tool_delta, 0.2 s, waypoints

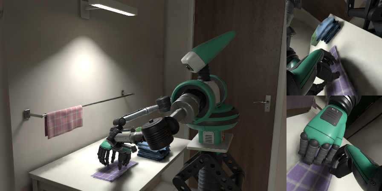R -170 561 1288, -2 100 -3, -48 -3 -88, 31, tips 15 24 124, 21 70 125, 4 70 125, -13 71 121, -28 73 109. L -98 561 1249, -17 97 15, -48 5 -88, 32, tips 15 -23 124, 21 -70 125, 5 -70 126, -13 -70 121, -28 -73 109. Base. Camera 1414, 0 15 99, 100 -1 0

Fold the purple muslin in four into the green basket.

R499500513500499502501t500500500i500501500m500500500r500500500l500500500 L503501513500500498501t500501500i500499500m500499500r500500500l499501501 B500499500
